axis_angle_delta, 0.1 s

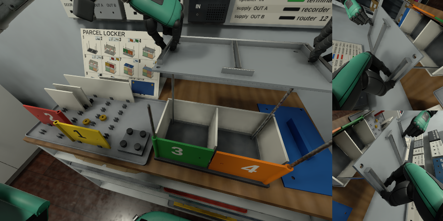R 497 -214 329, 48 0 -88, 1 100 0, 1, tips 16 35 124, 18 57 126, 6 45 63, -10 43 56, -22 42 51. L 499 119 327, 47 1 -88, -1 100 0, 1, tips 17 -34 124, 18 -56 126, 6 -45 63, -10 -43 56, -22 -42 51. Base. Head 15 40. Camera 142 23 480, 64 20 -74, 26 -96 -4

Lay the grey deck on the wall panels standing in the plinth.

right position: -4.6 -0.1 -0.1; rotation: 0.22 0.92 0.33 0.5; gripper: 0.0; thumb: 0.3 2.1 -0.8; index: 0.2 -2.3 -1.1; middle: 0.0 0.0 0.0; ring: 0.0 0.0 0.0; little: 0.0 0.0 0.0
left position: -4.6 0.1 -0.1; rotation: 0.17 0.97 -0.16 0.5; gripper: 0.0; thumb: 0.2 -2.2 -0.9; index: 0.2 2.4 -1.1; middle: 0.0 0.0 0.0; ring: 0.0 0.0 0.0; little: 0.1 0.1 0.1
base: 0.0 0.0 0.0
